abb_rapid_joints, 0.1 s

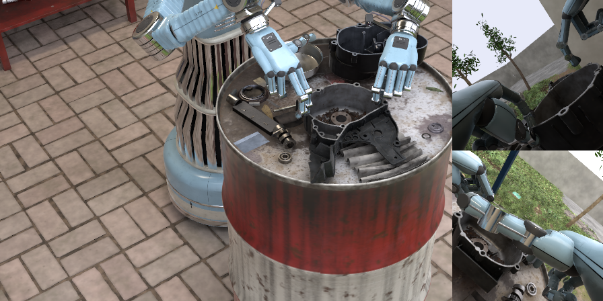R joints 82 62 -26 85 60 -90 29, 703 -249 114, -14 2 -99, 99 2 -14, 98, tips 123 39 41, 19 155 127, 0 153 127, -10 59 80, -20 60 71. L joints 93 18 -7 35 68 -59 -38, 815 -62 77, 12 -28 -95, -62 73 -29, 0, tips 19 -77 127, 24 -93 125, 7 -69 82, -9 -63 72, -21 -61 63. Torso joints 216. Camera 1799 -1074 1137, -65 39 -65, 55 83 -6
T_ROB_R: MoveAbsJ [82.0,61.5,-25.6,85.0,59.9,-90.2,29.3], vmax, fine, tool0;
T_ROB_R: g_MoveTo 98.2;
T_ROB_R: Set_thumb [123.2,39.0,40.9];
T_ROB_R: Set_index [18.6,154.9,127.2];
T_ROB_R: Set_middle [-0.1,152.6,127.1];
T_ROB_R: Set_ring [-9.8,58.8,79.9];
T_ROB_R: Set_little [-20.2,60.1,71.1];
T_ROB_L: MoveAbsJ [93.4,18.3,-7.2,34.7,67.7,-59.0,-38.2], vmax, fine, tool0;
T_ROB_L: g_MoveTo 0.0;
T_ROB_L: Set_thumb [18.6,-76.8,126.5];
T_ROB_L: Set_index [23.8,-93.5,124.9];
T_ROB_L: Set_middle [6.6,-69.0,82.0];
T_ROB_L: Set_ring [-9.5,-62.9,72.1];
T_ROB_L: Set_little [-20.6,-60.8,62.8];
Set_torso [215.8];

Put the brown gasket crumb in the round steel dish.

T_ROB_R: MoveAbsJ [86.9,57.7,-27.8,81.3,58.1,-92.0,29.9], vmax, fine, tool0;
T_ROB_R: g_MoveTo 98.5;
T_ROB_R: Set_thumb [123.7,38.1,40.9];
T_ROB_R: Set_index [18.7,154.9,127.1];
T_ROB_R: Set_middle [-0.2,153.0,127.1];
T_ROB_R: Set_ring [-10.1,58.7,79.2];
T_ROB_R: Set_little [-18.9,60.5,72.1];
T_ROB_L: MoveAbsJ [93.4,18.2,-7.2,34.6,67.7,-58.8,-38.2], vmax, fine, tool0;
T_ROB_L: Set_thumb [18.9,-79.0,125.8];
T_ROB_L: Set_index [23.5,-91.2,124.2];
T_ROB_L: Set_middle [6.9,-68.7,81.6];
T_ROB_L: Set_ring [-9.7,-63.0,72.0];
T_ROB_L: Set_little [-19.7,-60.9,63.2];
